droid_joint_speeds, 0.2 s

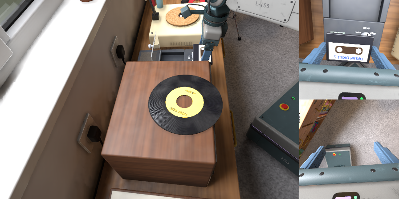R joints 48 0 68 0 -115 0, 725 -240 364, 0 0 -100, 0 -100 0, 110. L joints -11 41 95 33 -76 49, 416 530 120, 12 12 -99, 70 -71 0, 99. Torso joints 916. Camera 60 955 598, 54 -28 -80, -60 -79 -14

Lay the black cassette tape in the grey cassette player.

[0.00, 0.00, 0.00, 0.00, 0.00, 0.00, 0.00, 0.29, -0.03, -0.30, 0.03, -0.03, -0.21, 0.14, 0.000]
